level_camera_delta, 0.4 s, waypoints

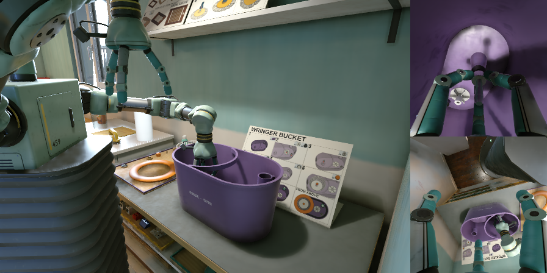R -162 53 523, 0 100 0, -2 0 100, 142, tips 0 -82 147, 71 41 147, -71 41 147. L -4 417 815, 0 100 0, -18 0 98, 22, tips 0 19 145, 16 -9 145, -16 -9 146. Base. Camera 1332, 0 29 96, 100 1 0

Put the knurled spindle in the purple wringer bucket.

R500500501500500500500 L500510500500500500485t500490496i488507494m513507493 B500500500
